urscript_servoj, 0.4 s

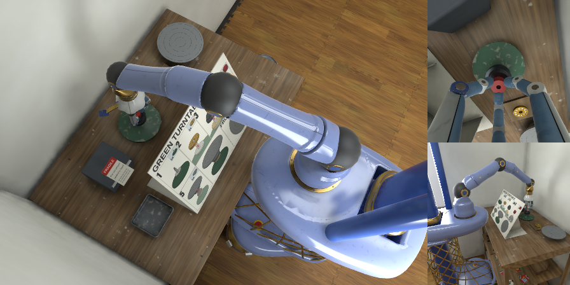R joints -17 58 -14 69 14 55 57, 639 93 93, 0 0 -100, 56 -83 0, 21, tips 0 -19 146, 16 10 146, -16 9 146. Torso joints 556. Base. Camera 228 406 1231, 12 -29 -95, -88 -48 4
servoj([-0.2950, 1.0172, -0.2439, 1.1998, 0.2513, 0.9523, 0.9962])
rq_move(217)
set_thumb([0.000, -0.019, 0.146])
set_index([0.016, 0.010, 0.146])
set_middle([-0.016, 0.009, 0.146])
set_torso([0.556])
set_base([0.000, 0.000, 0.0000])

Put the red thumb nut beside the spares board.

servoj([-0.1886, 1.0022, -0.0573, 1.1977, 0.0620, 0.9462, 0.2630])
rq_move(243)
set_thumb([0.000, -0.004, 0.139])
set_index([-0.001, -0.002, 0.136])
set_middle([0.003, -0.001, 0.135])
set_base([0.000, 0.000, 0.0001])
